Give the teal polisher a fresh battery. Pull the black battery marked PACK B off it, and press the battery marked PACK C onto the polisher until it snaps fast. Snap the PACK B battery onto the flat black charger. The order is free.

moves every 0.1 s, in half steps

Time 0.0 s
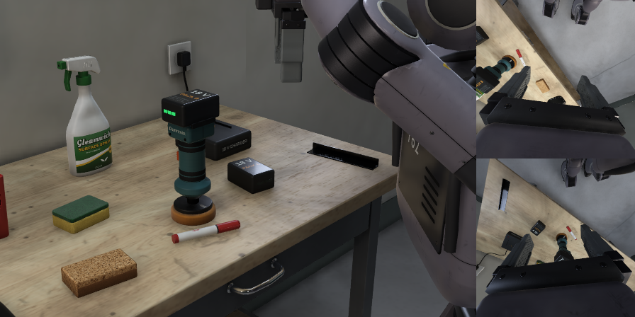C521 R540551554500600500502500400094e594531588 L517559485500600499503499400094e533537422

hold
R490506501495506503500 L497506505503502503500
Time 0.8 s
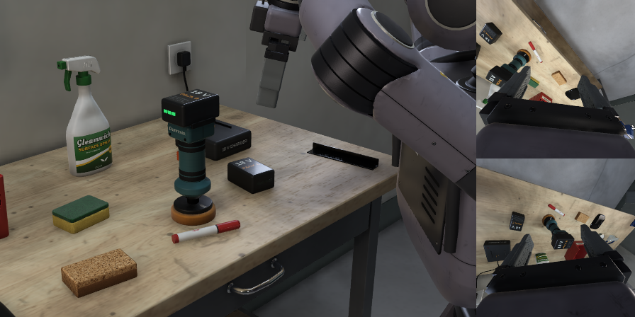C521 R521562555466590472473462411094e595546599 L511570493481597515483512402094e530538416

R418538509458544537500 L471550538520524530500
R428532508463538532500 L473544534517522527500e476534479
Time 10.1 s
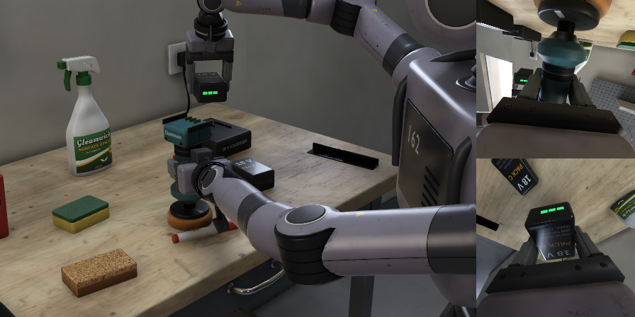C521 R483604613494597524403500475068e557557598 L475621552464517592407500464052e522601435

R509554599500452500500
R509556599500454502500
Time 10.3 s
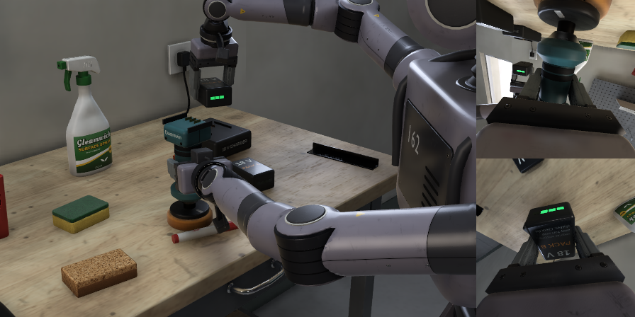C521 R484611624490597522409500458068e560561601 L475621552464517592407500463052e522601435

R508558595500454502500
R508556589500456500500
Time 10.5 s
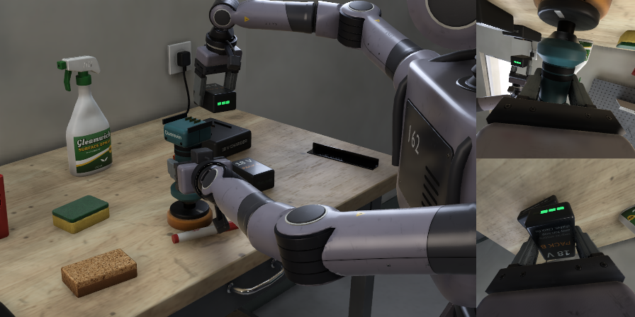C521 R485617634486597520417500444068e562565603 L475621552464517592407500463052e522601435

R507552583500460500500
R505540567500468502500
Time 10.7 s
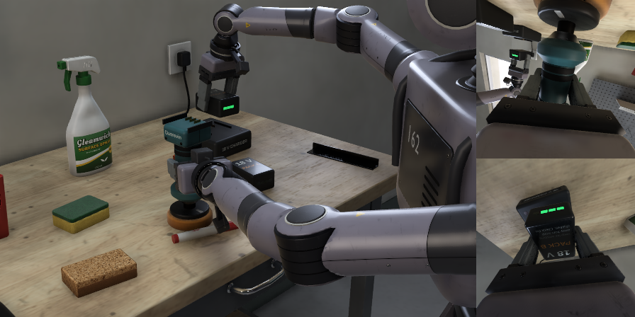C521 R486622640485597518424500435068e561568603 L475621552464517592407500463052e522601435

R504528547502478501500
R500512523502488501500
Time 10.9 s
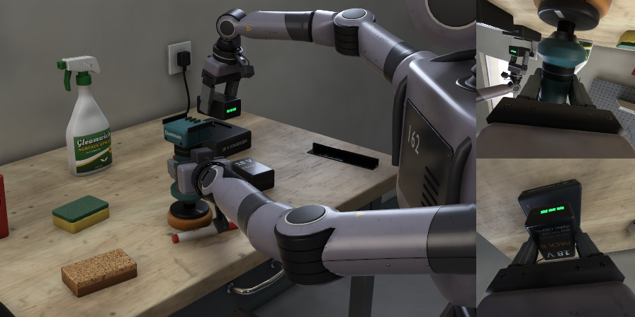C521 R487626647482597517431500428068e560569603 L475621552464517592407500463052e522601435

hold
hold
hold
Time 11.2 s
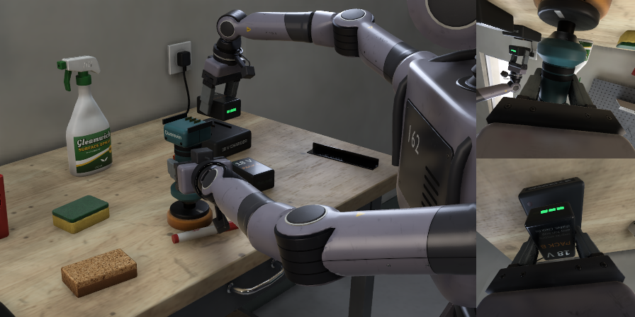C521 R487626647482597518431500427068e560570603 L475621552464517592407500463052e522601435

R487516505499502496500
R474534513499504494500e437506471
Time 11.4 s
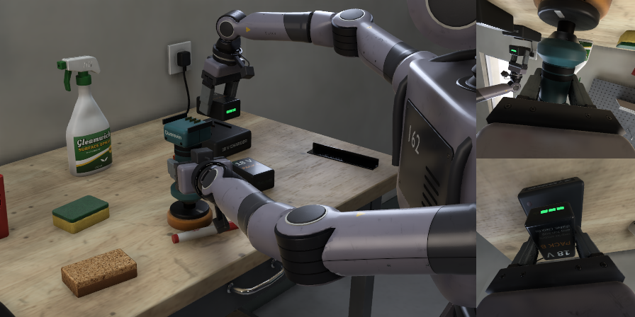C521 R486626647482597517431500427068e557570602 L475621552464517592407500463052e522601435

R478538512e446508474
R491530506e477508489
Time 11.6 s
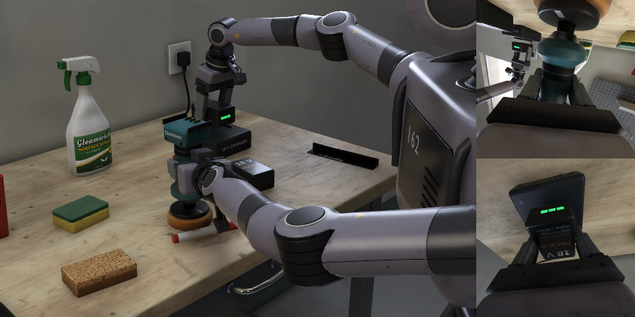C521 R483631649485597517430502428068e551571599 L475621552464517592407500463052e522602435

R499524502e495502495
R500520500e495498497
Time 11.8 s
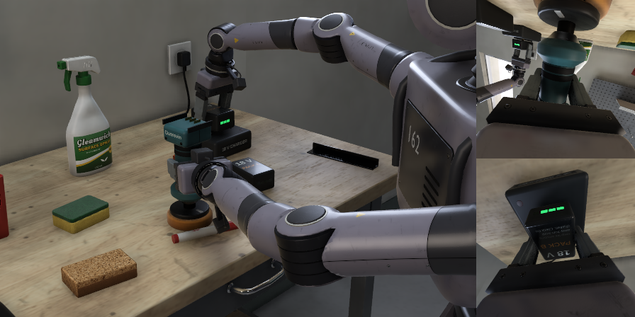C521 R483634649484597517430502428068e550571599 L475621552464517592407500463052e522602435

R500512500e495502497
hold
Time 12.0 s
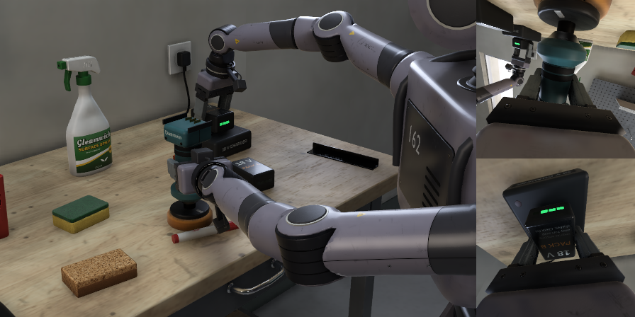C521 R483634649483597518430501428068e550571599 L475621552464517592407500463052e523601435

hold
hold
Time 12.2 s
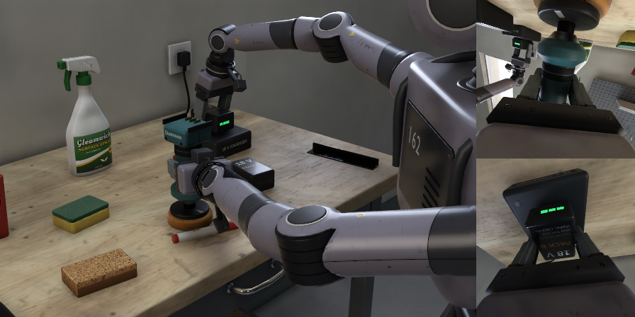C521 R483634649483597517430500428068e550571599 L475621552464517592407500463052e522602435

R504502499
R504496501
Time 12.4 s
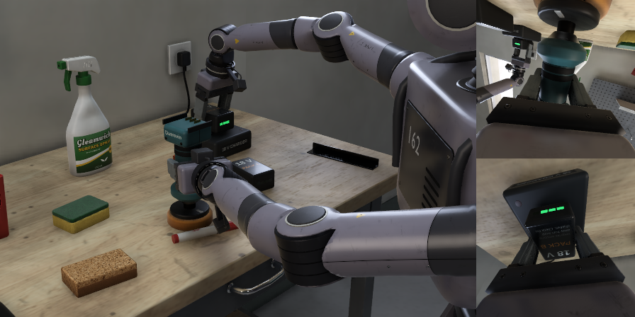C521 R483634649483597517430501428068e550571599 L475621552464517592407500463052e522602435

hold
R502498501
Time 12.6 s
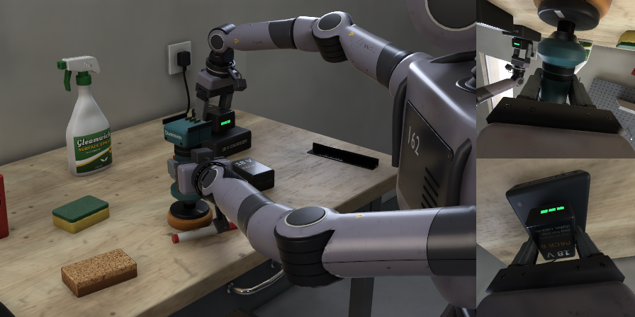C521 R483634649485597517430502428068e550571598 L475621552464517592407500463052e522602435

R500504500
R500510502
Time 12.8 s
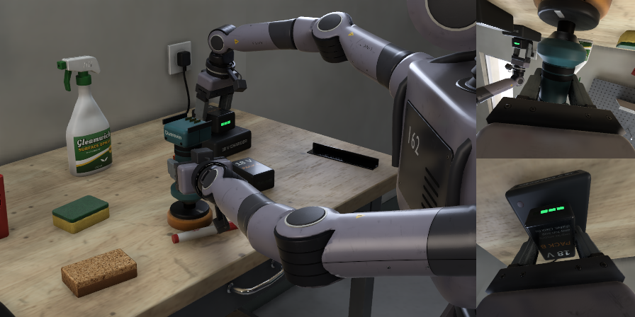C521 R483635649484597518430502428068e550571598 L475621552464517592407500463052e522602435

R500508500
hold
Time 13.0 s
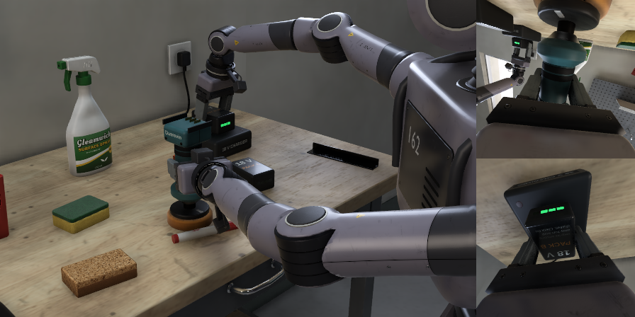C521 R483635649484597518430502428068e550571598 L475621552464517592407500463052e522602435

hold
R500508500
R500514500
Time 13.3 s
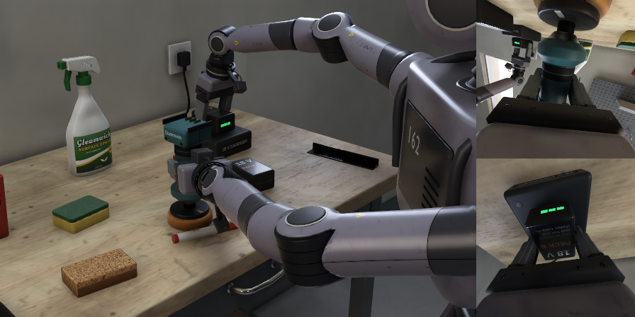C521 R483635649484597518430502428068e550571598 L475621552464517592407500463052e522602435

R500518500e495498495
R502522501e495496495
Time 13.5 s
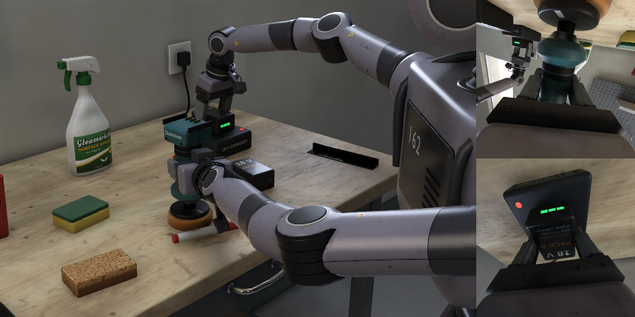C521 R483635649484597519430502428068e549571598 L475621551464517592407500463052e523601435

R502522501
hold
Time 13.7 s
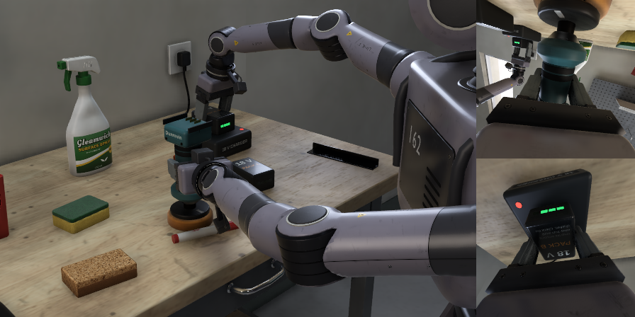C521 R483635649484597519430502428068e549570598 L475621551464517592407500463052e523601435

R502516501
R502508501
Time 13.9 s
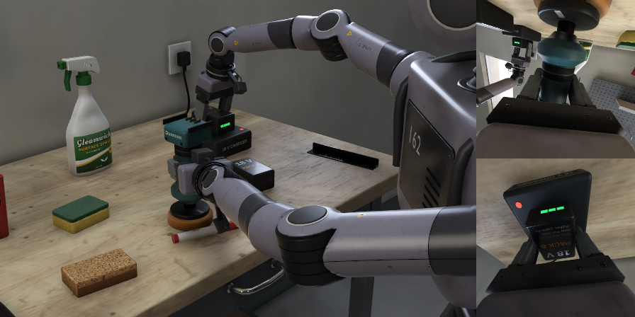C521 R483635649484597519430502428068e549570598 L475621551464517592407500463052e523602435

R502500501
R502494501
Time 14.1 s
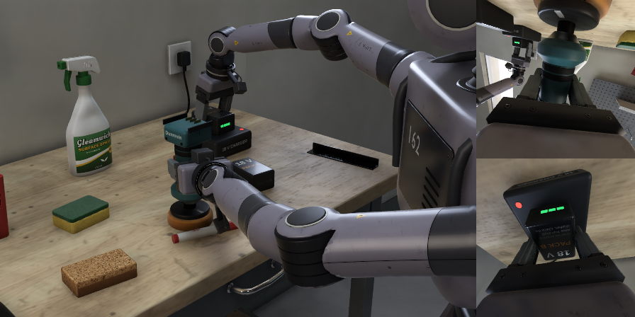C521 R483635649484597518430502428068e549570598 L475621551464517592407500463052e522602435

R502492501
hold
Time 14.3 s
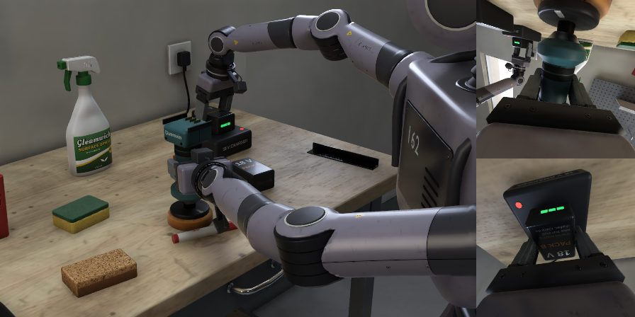C521 R483635650484597518431502428068e549570598 L475621552464517592407500464052e522602435

hold
R500492498500502500500
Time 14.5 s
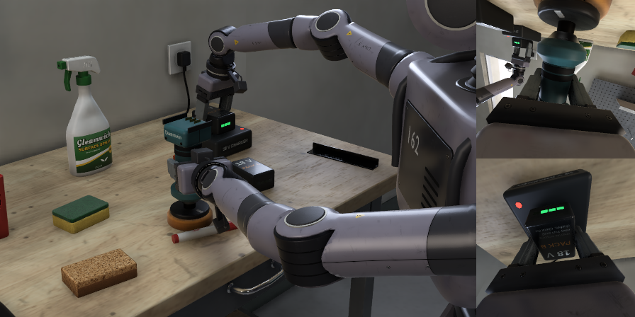C521 R483635650484597518431502428068e549570598 L475621552464517592407500463052e522602434

hold
hold
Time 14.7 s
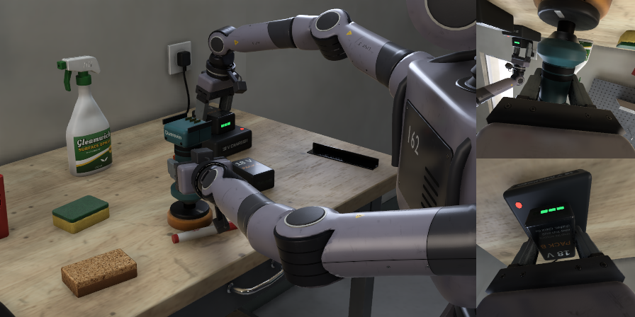C521 R483635650485597518430502429068e549569598 L475621552464517592407500463052e522602434

R498500500500500500526
hold
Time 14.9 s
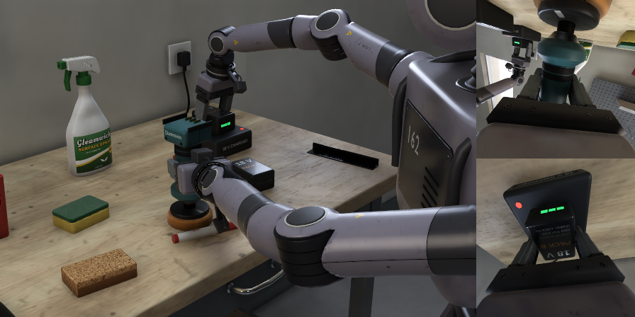C521 R483635650485597518430502429068e549570598 L475621552464517592407500463052e522602435

hold
hold
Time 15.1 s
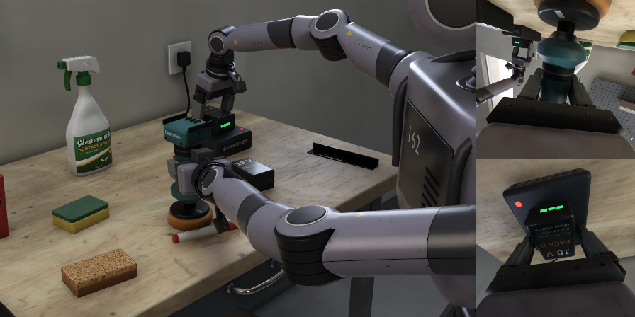C521 R483635650484597518430502429094e549570598 L475621552464517592407500463052e522602435

hold
hold
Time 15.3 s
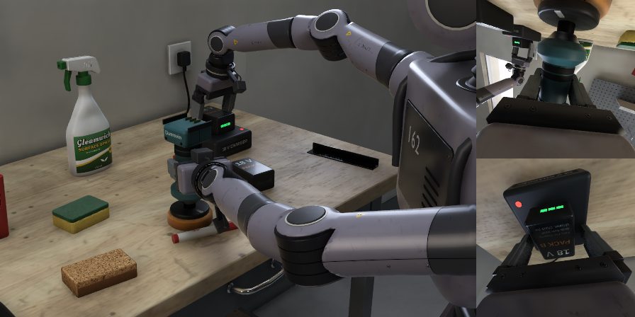C521 R483635650484597518430502429094e549570598 L475621552464517592407500463052e522602435

R502498500
R501478498
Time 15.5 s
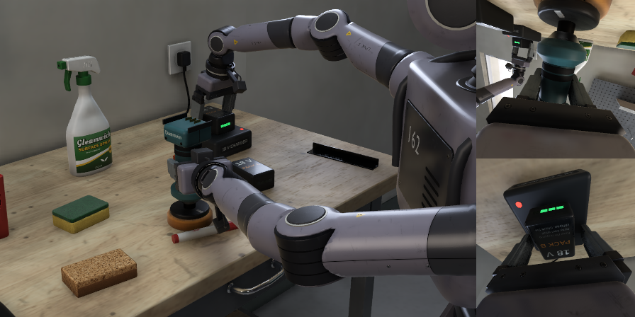C521 R483635650485597518430502429094e549570598 L475621552464517592407500463052e522602435

R505452495
R508426483498500499500
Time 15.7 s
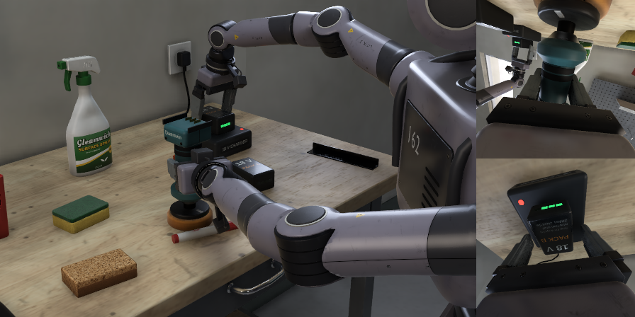C521 R483630649484597518430502429094e550567598 L475621552464517592407500463052e522602435

R518416466495502495500
R530434432489506488500
